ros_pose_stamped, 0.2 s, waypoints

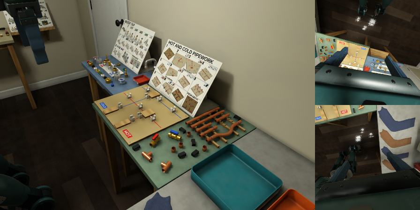R 323 -433 523, 0 0 -100, 0 -100 0, 110. L 416 1 511, 0 0 -100, 0 100 0, 110. Base. Camera 263 -928 683, 50 65 -58, 79 -61 1
right_pose: {position: {x: 0.3227, y: -0.4328, z: 0.5226}, orientation: {x: 1.000, y: 0.000, z: 0.000, w: 0.000}}
right_gripper: {position: 0.1100}
left_pose: {position: {x: 0.4163, y: 0.0015, z: 0.5107}, orientation: {x: 0.000, y: 1.000, z: -0.001, w: 0.001}}
left_gripper: {position: 0.1100}
base: {forward: 0.0000, left: 0.0000, turn_left: 0.000}

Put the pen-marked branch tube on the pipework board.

right_pose: {position: {x: 0.3229, y: -0.4330, z: 0.5226}, orientation: {x: 1.000, y: 0.000, z: 0.000, w: 0.000}}
left_pose: {position: {x: 0.4165, y: 0.0013, z: 0.5108}, orientation: {x: 0.000, y: 1.000, z: 0.000, w: 0.000}}
base: {forward: 0.0287, left: -0.0259, turn_left: 0.036}
